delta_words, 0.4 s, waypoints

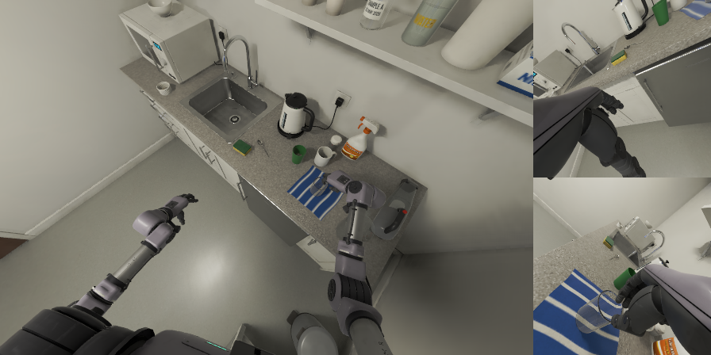R 287 760 322, 2 97 25, -65 -18 74, 19, tips 14 30 125, 22 64 125, 5 64 125, -11 40 66, -27 37 59. L -367 825 218, 0 100 0, -29 0 -96, 96, tips 15 12 123, 26 -105 124, 5 -106 125, -16 -106 122, -40 -102 103. Base. Camera 899, 0 90 43, 100 0 0

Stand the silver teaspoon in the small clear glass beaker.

R up 1 away 1 tipaway 0 open 7t500490502i501512503m500492494r500500499l500500500 L right 0
